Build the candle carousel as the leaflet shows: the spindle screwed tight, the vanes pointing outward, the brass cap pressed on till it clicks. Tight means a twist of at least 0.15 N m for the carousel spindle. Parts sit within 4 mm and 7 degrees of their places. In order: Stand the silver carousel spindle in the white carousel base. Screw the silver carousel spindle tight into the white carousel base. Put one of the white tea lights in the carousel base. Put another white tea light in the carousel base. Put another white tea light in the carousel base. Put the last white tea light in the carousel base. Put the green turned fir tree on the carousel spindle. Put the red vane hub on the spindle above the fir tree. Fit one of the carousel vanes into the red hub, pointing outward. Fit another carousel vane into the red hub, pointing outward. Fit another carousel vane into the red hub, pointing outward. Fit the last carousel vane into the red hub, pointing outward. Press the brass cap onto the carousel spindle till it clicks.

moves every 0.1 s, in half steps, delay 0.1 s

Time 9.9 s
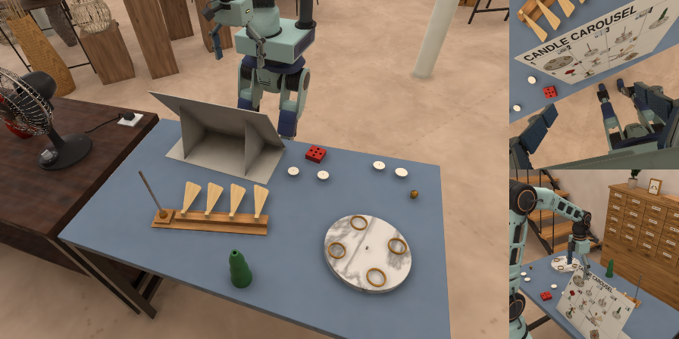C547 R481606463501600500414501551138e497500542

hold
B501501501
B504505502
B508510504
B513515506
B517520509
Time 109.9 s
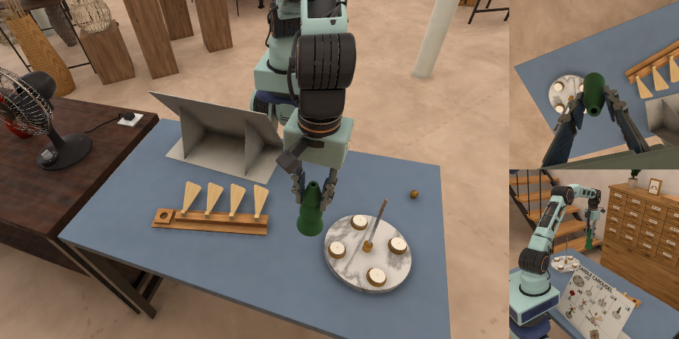C547 R525611341501600500409501541036e529527428

R593452517
R599464517
R601472515
R591486514
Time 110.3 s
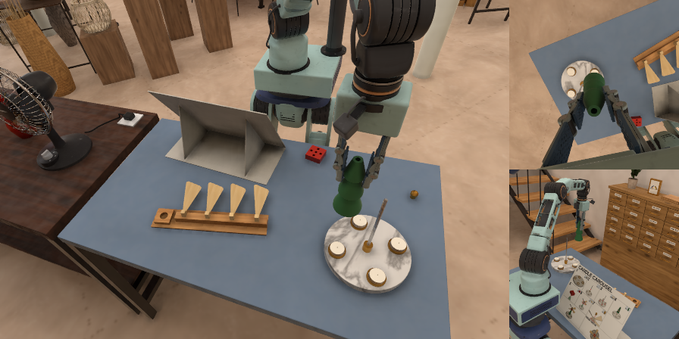C547 R546601344501600500409500541036e538525431

R577496511
R555504509
R532506507
R512504503
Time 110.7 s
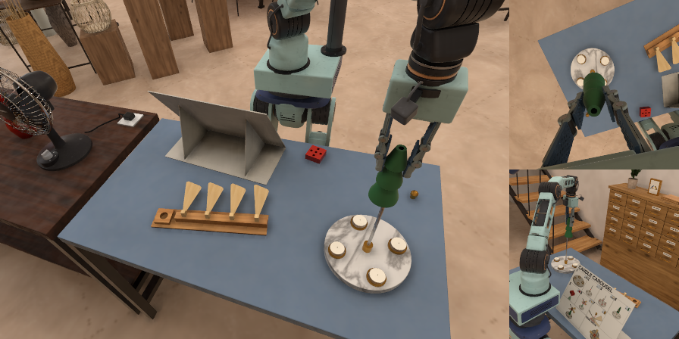C547 R561601347501600501409500541036e543526432

hold
hold
R500506500
R500512500
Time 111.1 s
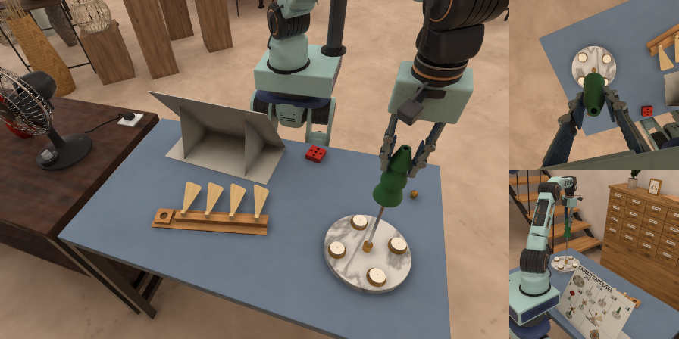C547 R561602347501600501409501541036e543526432

R500516500
R502516500
R502514500
R500512500
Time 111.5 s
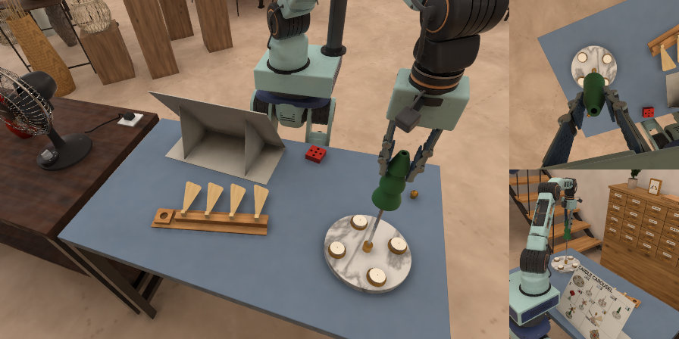C547 R561605347501600501409501541036e543527432

R500508500
hold
hold
hold
R498510500
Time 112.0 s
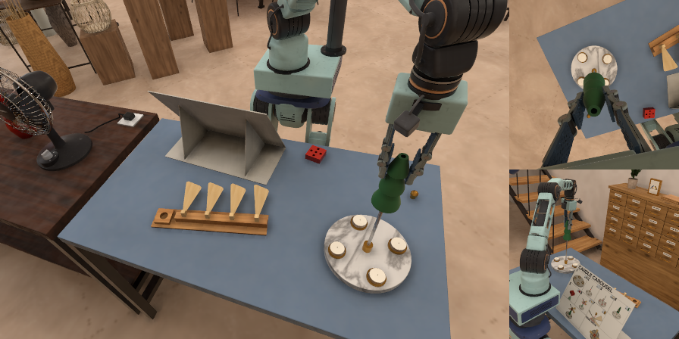C547 R561606347501600501409501541036e543527432

R498522502
R498544502
R498562500
R498578498
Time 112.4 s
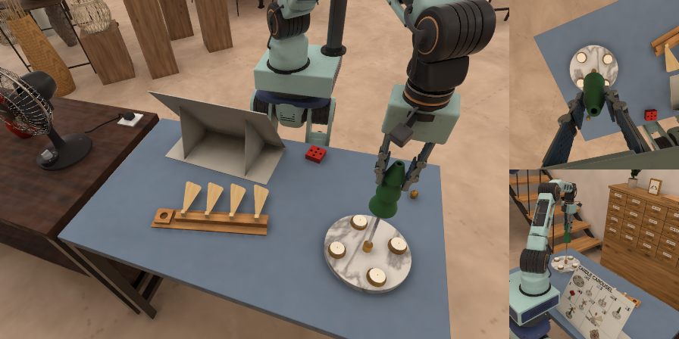C547 R561617347501600501409501541036e543528431

R498584500
R498590502
R498590502e514524483
R498588502
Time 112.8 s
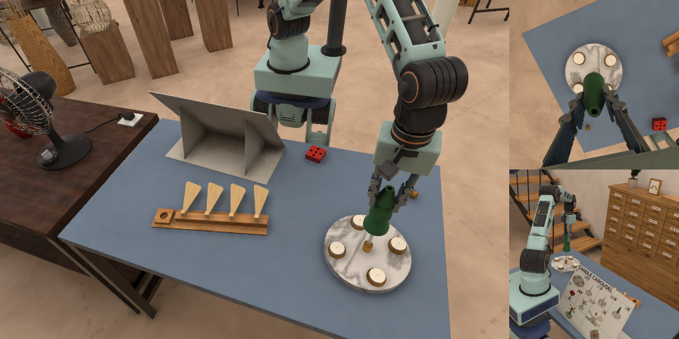C547 R561635347501600501409501541034e545533427

R498582502
R498568500
R498548498
R498530498
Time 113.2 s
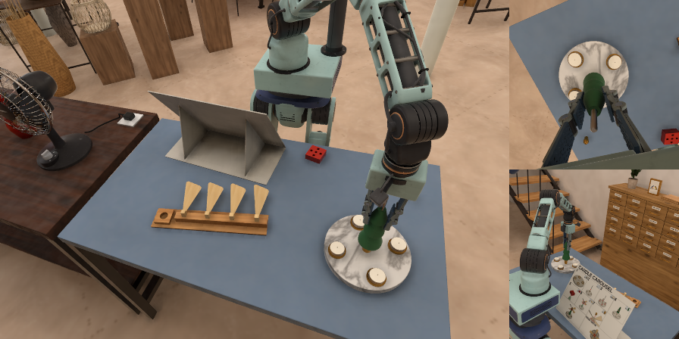C547 R561650347501600501409500541034e547539423

R498520498
R498510500
hold
hold
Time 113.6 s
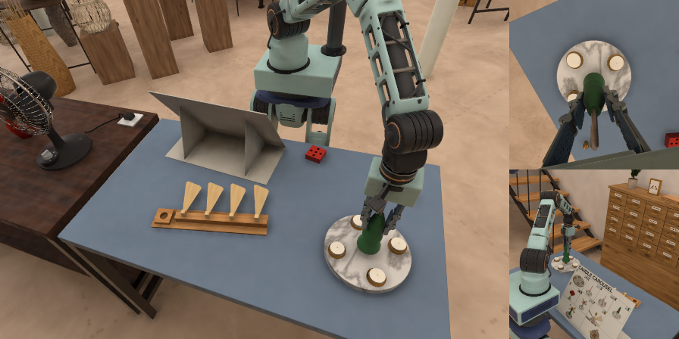C547 R561652347501600501409501541034e547540422

R498500500500500500526
hold
hold
hold
R502500500
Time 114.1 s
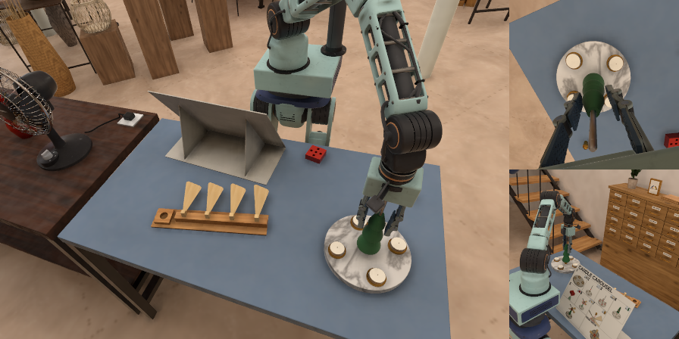C547 R561652347501600501409501541060e547540422

hold
R502494500
R502484500
R500470500
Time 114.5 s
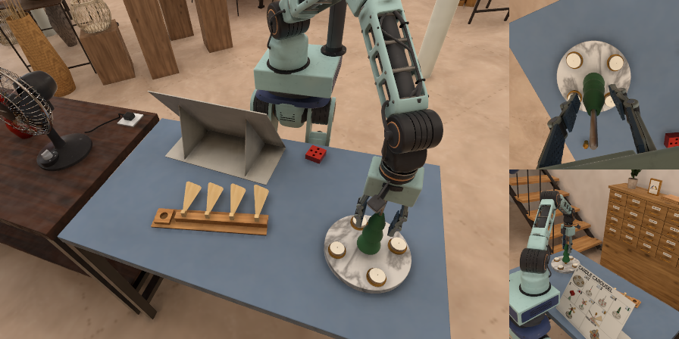C547 R561651347501600501409501541060e547539423

R500460500502500498500
R503462510509504495500
R509474529517508491500
R507490553521510490520
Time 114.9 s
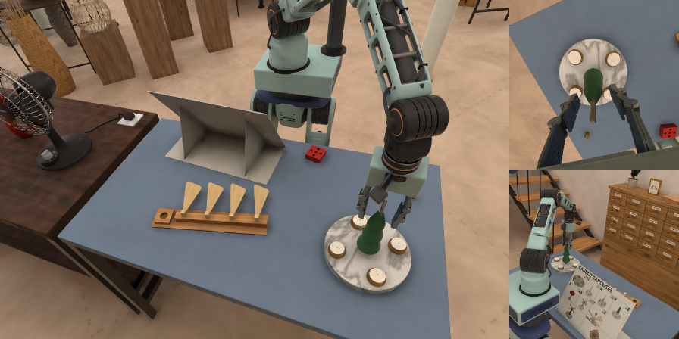C547 R562643351506599508411501545060e545537424

R497508574521510492500
R485522593517508491500
R475530598513504493500
R469532598508504497500
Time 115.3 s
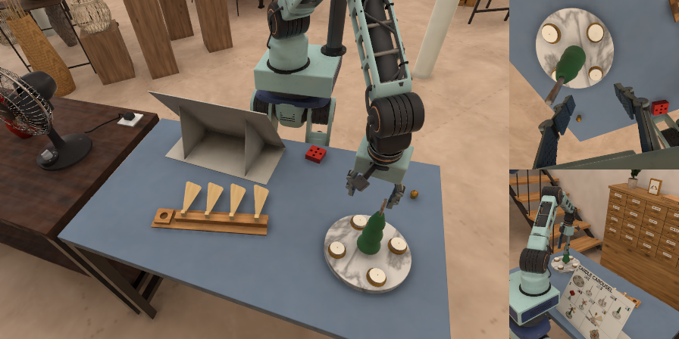C547 R559647368511598518413501549080e541530428

R467532595506502497500
R469532596506502497500
R469532598506502499500
R469532600506502499500
